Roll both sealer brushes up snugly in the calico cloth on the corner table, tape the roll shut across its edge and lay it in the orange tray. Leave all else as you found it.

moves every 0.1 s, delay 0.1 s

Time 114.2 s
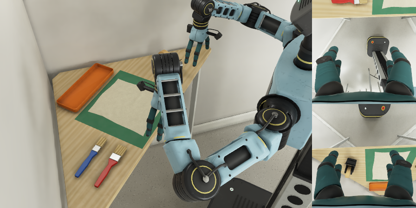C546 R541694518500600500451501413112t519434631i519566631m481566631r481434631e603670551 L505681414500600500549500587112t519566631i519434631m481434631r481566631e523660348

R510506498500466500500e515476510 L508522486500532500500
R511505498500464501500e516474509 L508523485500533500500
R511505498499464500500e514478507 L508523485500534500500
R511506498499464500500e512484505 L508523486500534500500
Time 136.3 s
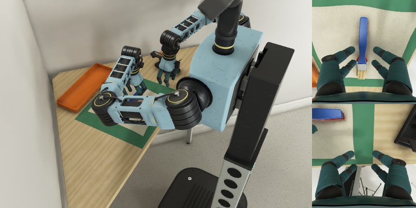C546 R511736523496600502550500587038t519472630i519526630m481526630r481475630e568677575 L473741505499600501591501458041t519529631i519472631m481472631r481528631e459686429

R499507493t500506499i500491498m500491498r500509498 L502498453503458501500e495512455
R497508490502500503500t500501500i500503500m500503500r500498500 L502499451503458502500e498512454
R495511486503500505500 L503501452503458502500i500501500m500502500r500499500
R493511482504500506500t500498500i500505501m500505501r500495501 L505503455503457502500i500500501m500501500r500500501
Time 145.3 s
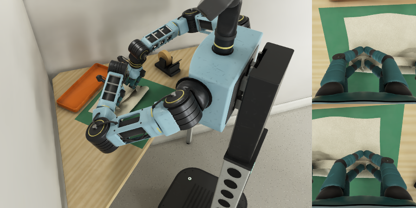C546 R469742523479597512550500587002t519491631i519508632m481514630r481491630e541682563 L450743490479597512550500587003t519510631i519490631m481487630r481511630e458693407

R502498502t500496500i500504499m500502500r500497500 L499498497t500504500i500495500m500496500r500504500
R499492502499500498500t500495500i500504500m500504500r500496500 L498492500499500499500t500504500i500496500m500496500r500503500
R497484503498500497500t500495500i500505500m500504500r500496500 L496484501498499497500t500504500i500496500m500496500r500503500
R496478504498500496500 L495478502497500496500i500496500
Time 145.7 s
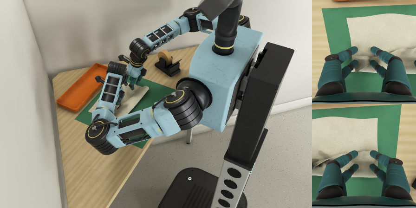C546 R469741525480597511550500587028t519478631i519522631m481522631r481478631e542681564 L449741489480597512550500587029t519523631i519477631m481477631r481523631e457692407

R496478503498500496500 L495478501497500495500
R498484502498500497500 L497484501
Rm500501500
hold
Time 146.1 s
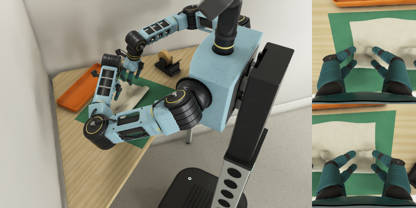C546 R468735526484598509550500587036t519474631i519526631m481525631r481474631e540679564 L447735490485598509550500587035t519526631i519474631m481474631r481525631e456689409

hold
hold
hold
R484503511501500502500 L482502509501500502500
R467506523503500503500 L465506518502500504500e501500517
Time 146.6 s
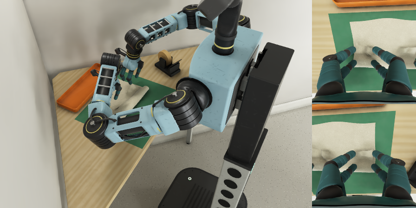C546 R468734526485598508550500587036t519474631i519526631m481526631r481474631e540679564 L447734490485598509550500587036t519526631i519474631m481474631r481526631e456689409

R456512530503500504500 L454511525503500505500
R456517530503500505500 L454517525503500505500
R463523525 L461524521
R472527518 L471527515
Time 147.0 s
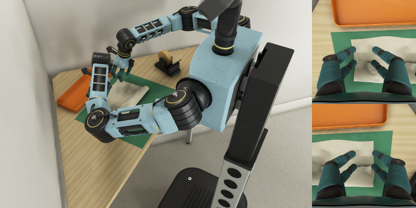C546 R455738535482598511550500587036t519474631i519526631m481526631r481474631e535679560 L433738497481598510550500587036t519526631i519474631m481474631r481526631e456689416

R484520510 L484520509
hold
R499502501 L499503501
hold
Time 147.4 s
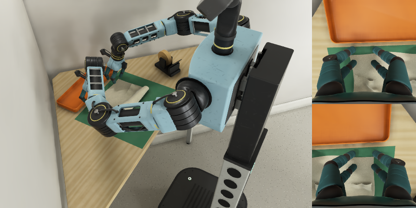C546 R447746540480597512550500587036t519474631i519526631m481526631r481474631e531681556 L425746501480597511550500587036t519526631i519474631m481474631r481526631e458689421

L501500499
R500501499 L501500499
R497506498 L499506500
R494511497 L498512500
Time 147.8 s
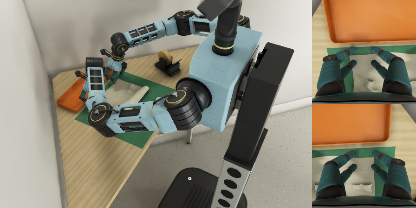C546 R447746540479597512550500587036t519474631i519526631m481526631r481474631e531682556 L425746501479597512550500587036t519526631i519474631m481474631r481526631e458690421

R495514498 L498515500
R498513499 L500513499
L501508499
hold
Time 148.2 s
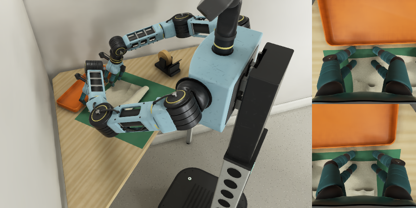C546 R445750539480597512550500587036t519474631i519526631m481526631r481474631e530683553 L424750502479597512550500587036t519526631i519474631m481474631r481526631e459691422

R501501500
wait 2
Lr500501501
R501500500t500505500i500494500m500495500r500505500 L501500500t500495500i500505500m500504500r500496500
R500500499
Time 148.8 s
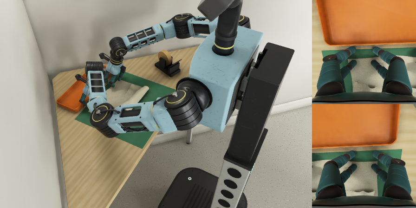C546 R445751539479597512550500587036t519474631i519526631m481526631r481474631e529684553 L424751501479597512550500587036t519526631i519474631m481474631r481525631e459691422

R500500498t500505500r500505500 L502500501i500505500m500504500r500495500
R499500497t500505500i500494500m500495500r500506500 L502500502t500495500i500505500m500504500
R499500497t500505500i500494500m500495500r500506500 L502500502t500495500i500505500m500504500r500496500
R499500497t500505500i500494500r500506500 L502500502i500505500m500504500r500495500
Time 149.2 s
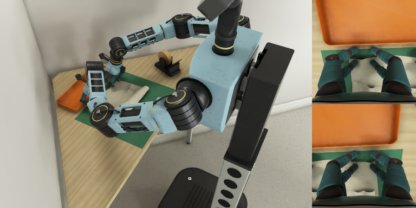C546 R445751538479597512550500587024t519480631i519520631m481522631r481478631e529684553 L425751502479597512550500587025t519521631i519479631m481478631r481522631e459691422

R499500497t500505500i500494500m500495500r500506500 L502500502t500495500i500505500m500504500
R499500497t500505500i500494500m500495500r500506500 L503500503t500495500i500505500m500504500r500496500
Rt500505500i500494500m500495500r500506500 Li500505500m500504500r500495500
R499500498t500505500i500494500m500495500r500506500 L502500502t500495500i500505500m500504500r500496500
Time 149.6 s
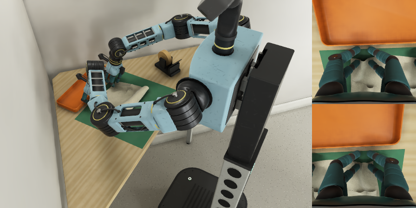C546 R444751537479597512550500587011t519486631i519513631m481516631r481482632e529684552 L425751503479597512550500587013t519514631i519485631m481483631r481518631e459691423

R499500498t500505500i500494500m500495500r500506499 L502500502t500495500i500505500m500504500r500496500
R499500497t500505500i500494500m500495500r500507499 L502500503t500495500i500505500m500504500r500495500
R500500497t500505500i500494500m500495500r500507499 L502500503t500495500i500505500m500504500
R500500497t500505500i500494500m500495500 L503500502t500495500i500505500m500504500r500496500
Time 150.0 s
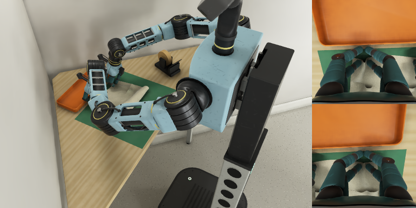C546 R444751536479597512550500587000t519492631i519507631m481511631r481488631e528684551 L426751504479597512550500587002t519509631i519491631m481487631r481514631e459691424

R499500497t500506499i500494499m500495500r500505500 L503500502t500495500i500505500m500504500r500496500
Rt500507499m500495500r500505500 Lt500495500i500506500m500504501r500496501
R500500498m500495500 Lt500494499i500507499m500504500r500496500
Rm500493500r500506500 Lm500499500r500496500
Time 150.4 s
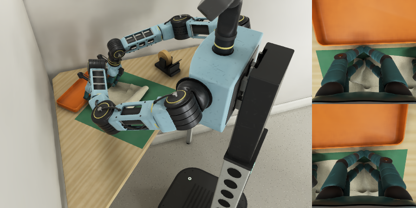C546 R443750536479597512550500587000t519494632i519506633m481508632r481492632e527684551 L426751505479597512550500587000t519505632i519493633m481491631r481509631e460691425

Rm500492499r500508499 Lr500494500
Rt500507497i500490496m500493497r500507497
Rt500508496i500488495m500491495r500509495 Lr500494500
Rr500509495 Lt500496498i500507497m500502499r500497499
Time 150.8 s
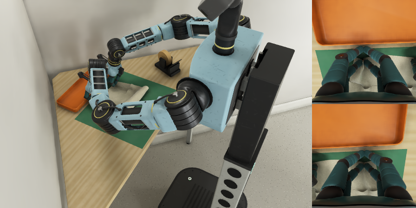C546 R443750536479597512550500587000t519495633i519507634m481507633r481492633e527683551 L427751505479597512550500587000t519505633i519493634m481489632r481506632e460691425

Rt500508497 Lt500493497i500511495m500507498r500494497
hold
Li500511495
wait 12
Rt500509495i500485493m500488495r500511495 Lt500491496i500513494m500509496r500491496
Rt500510495m500487495r500512495 Li500514494r500490496
R501500499i500484493 L501500499
R504497497 L503497497m500509496
R507493495 L506492495
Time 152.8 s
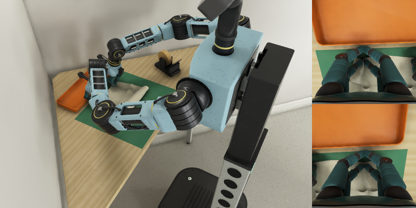C546 R443750536479597512550500587000t519496632i519507634m481507632r481492632e527683551 L427751505479597512550500587000t519505632i519493633m481490631r481506632e460691425

R509488494 L509488494r500490495
R511486494 L510486494
R511486494 L510486494
R510488495500500500500 L509488495
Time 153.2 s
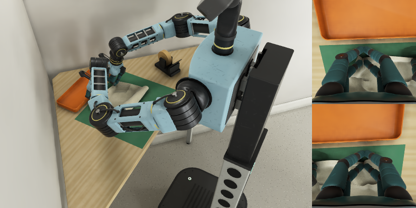C546 R446747534479597512550500587000t519496632i519507634m481507633r481492633e529683553 L429747503479597512550500587000t519505632i519493633m481490631r481506632e459691422

R506492497 L507492496
L504496498
hold
R501499500
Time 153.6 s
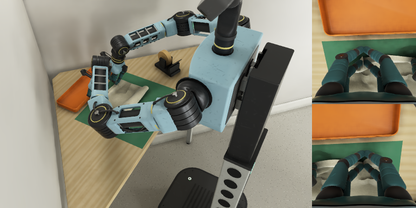C546 R448744533479597512550500587000t519496632i519507634m481507633r481492633e530682555 L431745502479597512550500587000t519505632i519493633m481490631r481506632e458690420

hold
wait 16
R511488494 L509487495
R520477488 L518476489
R528471484 L527469484
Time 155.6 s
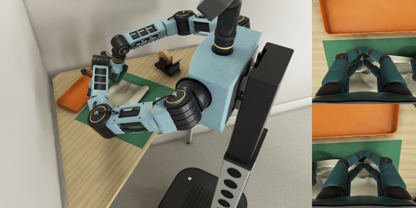C546 R449742532479597512550500587000t519496632i519507634m481507633r481492633e531681556 L432742502479597512550500587000t519505632i519493633m481490631r481506632e458690420

R532472482 L531471482
R534478480 L534477481
R536484479 L535485480e500504484
R538494478 L537495478e503508484
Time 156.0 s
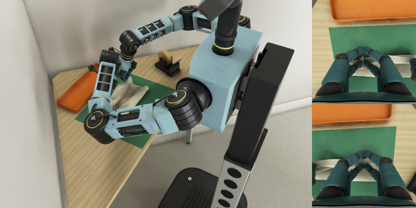C546 R462733525478597512550500587000t519496632i519507634m481507633r481492633e537678562 L445732495478597513550500587000t519505632i519493633m481490631r481506632e456689412

R538503478 L538504478
R536511479 L536511479
R532515481 L532515481
R527516484 L527516485
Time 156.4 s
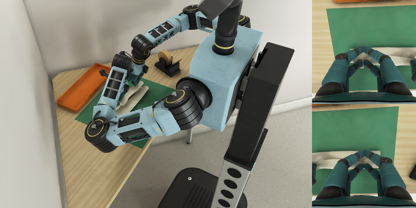C546 R473734519478597512550500587000t519496632i519507634m481507633r481492633e541679564 L456734488478597512550500587000t519505632i519493633m481490631r481506632e457692407

R523516487 L522516487
R520517489 L519517489
R519517490 L518517489
R518517489 L518517490
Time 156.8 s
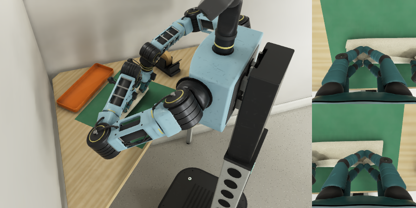C546 R481740514478597512550500587000t519496632i519507634m481507633r481492633e543682565 L463740484479597512550500587000t519505632i519493633m481490631r481506632e459695403

R517516491t500509496i500485493 L516516490r500491496
R513511496t500504497i500490495m500493496r500508496 L510512491t500496497i500508495m500506497r500495497
R509506501t500501498i500496496m500497497r500504497 L503506491t500500498i500503497m500504499r500499499
R506501506t500486499i500512498m500512499r500489499 L499502492t500512499i500486498m500490500r500514500
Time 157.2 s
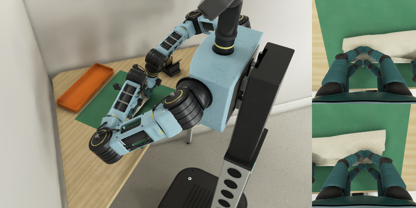C546 R486745512478597512550500587000t519495632i519507633m481507632r481492632e545685565 L468746481479597512550500587000t519505632i519493633m481490631r481506632e460697401

R505500506i500516498m500517499r500484499 L497500492t500516499i500484499m500486500r500518500
R504499504t500484500i500515499 Lt500516500m500485500r500518499
R502498502500500499500t500497500i500503500m500502500r500498500 L499498497t500503500i500498500m500498500r500503500
R502492501499500498500t500493500i500506500m500505500r500495500 L501491498499500499500t500505500i500495500m500496500r500504500
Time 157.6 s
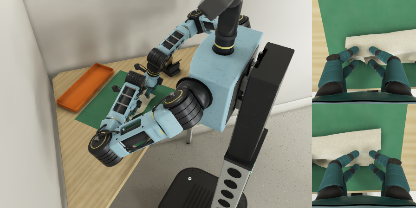C546 R488746514479597512550500587025t519480632i519521631m481521631r481479631e548685566 L467746478479597512550500587025t519521631i519479631m481478631r481523631e461697398

R503484500498500496500t500495500i500505500m500505500r500495500 L502484497498500497500t500505500i500495500m500496500r500503500
R504478499497500495500t500494500i500506500 L503478497497500496500m500495500
R504478499497500495500m500504500r500496500 L503478497497500495500
R503485499 L502484498
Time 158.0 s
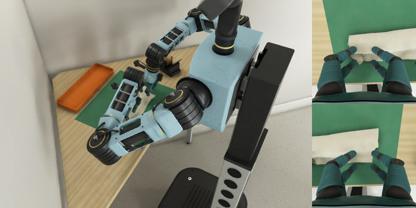C546 R489739514484598509550500587035t519475632i519525631m481525631r481475631e547682567 L468739477483598509550500587034t519526631i519475632m481474631r481525631e459695399

R502492499
hold
hold
hold
hold
